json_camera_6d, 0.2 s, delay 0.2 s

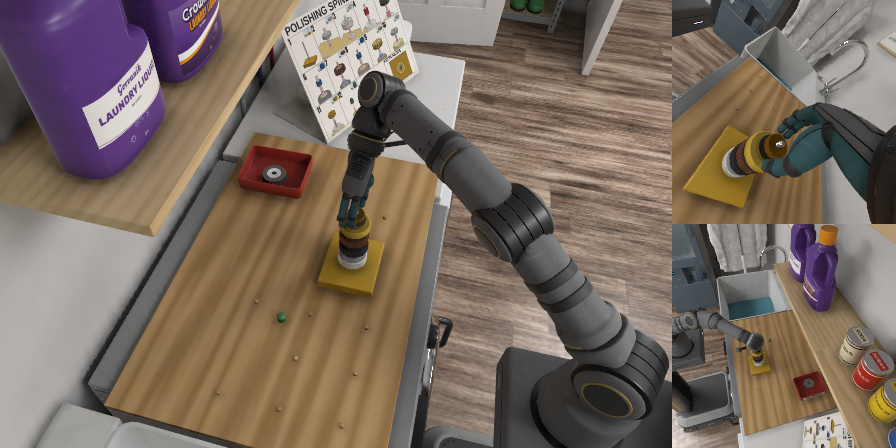R 36 -21 959, -2 64 77, -45 68 -58, 42, tips 13 12 105, 20 67 105, 6 67 105. Base. Camera 902, 3 -64 -76
{"arm": {"position": [0.036, -0.021, 0.959], "rotation": [0.893, 0.360, -0.271, -0.450, 0.681, -0.578], "gripper": 0.042, "thumb": [0.013, 0.012, 0.105], "index": [0.020, 0.067, 0.105], "middle": [0.006, 0.067, 0.105]}, "base": [0.000, 0.000, 0.000]}

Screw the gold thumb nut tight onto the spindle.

{"arm": {"position": [0.037, -0.020, 0.959], "rotation": [0.908, 0.332, -0.256, -0.419, 0.687, -0.593], "gripper": 0.039, "thumb": [0.013, 0.015, 0.105], "index": [0.020, 0.065, 0.105], "middle": [0.006, 0.064, 0.105]}, "base": [0.000, 0.000, 0.000]}
